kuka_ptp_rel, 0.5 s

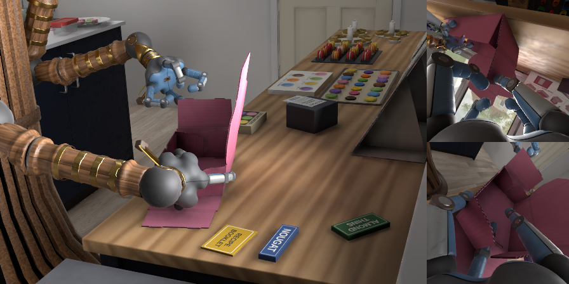R joints 43 34 -57 60 97 -97 -12, 631 -131 841, -24 91 -32, 97 26 0, 165, tips 0 -83 182, 32 6 190, 0 101 180, -19 5 186. L joints 7 -29 -3 137 38 -56 -58, 520 117 947, 77 -47 -44, -23 44 -87, 15, tips 0 0 178, 35 0 132, 0 -35 132, -34 0 132. Torso joints 417. Base. Camera 1238 -1339 1411, -38 86 -34, 92 39 -5

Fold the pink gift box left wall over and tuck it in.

R: PTP_REL {A1 0.17, A2 -0.10, A3 -0.04, A4 0.27, A5 -0.07, A6 -0.03, A7 0.10}
R: GRIP(178.9)
R: SET_thumb({thumb_x 0.0, thumb_y -43.3, thumb_z -7.6})
R: SET_middle({middle_x -0.3, middle_y -11.1, middle_z 1.5})
L: PTP_REL {A1 -0.01, A2 -0.12, A3 0.00, A4 0.11, A5 0.01, A6 0.04, A7 -0.03}
L: GRIP(13.7)
L: SET_thumb({thumb_x 0.0, thumb_y -1.2, thumb_z -0.1})
